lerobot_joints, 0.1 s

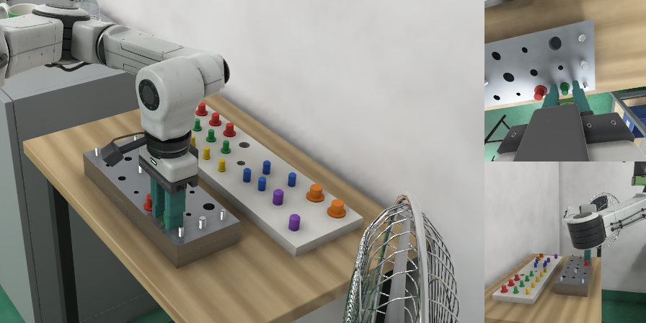R joints -49 75 94 132 -76 -98 -82, 608 -81 863, 0 0 -100, 0 -100 0, 29. Torso joints 353. Base. Camera 120 -882 1560, 52 66 -54, 80 -59 5
{"j1.pos": -49.2, "j2.pos": 74.6, "j3.pos": 93.8, "j4.pos": 131.7, "j5.pos": -76.1, "j6.pos": -97.7, "j7.pos": -82.2, "grip.pos": 31, "t1.pos": 353.5, "forward.pos": 0.0, "left.pos": 0.0, "turn_left.pos": 0.0}

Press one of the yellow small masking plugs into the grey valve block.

{"j1.pos": -49.1, "j2.pos": 74.8, "j3.pos": 93.3, "j4.pos": 131.8, "j5.pos": -76.7, "j6.pos": -97.9, "j7.pos": -82.3, "grip.pos": 31, "t1.pos": 353.5, "forward.pos": -0.1, "left.pos": 0.1, "turn_left.pos": 0.0}
